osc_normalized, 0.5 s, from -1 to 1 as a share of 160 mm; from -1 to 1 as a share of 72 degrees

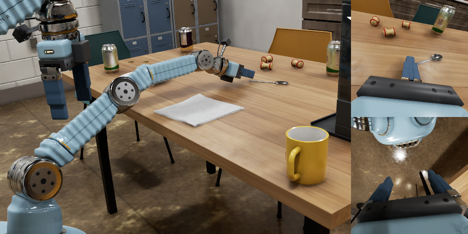R 312 13 207, 0 0 -100, 0 100 0, 94. L 596 840 30, 71 59 -38, 63 -77 0, 0. Camera 680 -666 439, -23 91 -35, 97 21 -8

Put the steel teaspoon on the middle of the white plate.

[0.000, 0.000, 0.000, 0.000, 0.000, 0.000, -1.00, 0.007, -0.003, -0.077, -0.003, 0.003, 0.000, 0.99]
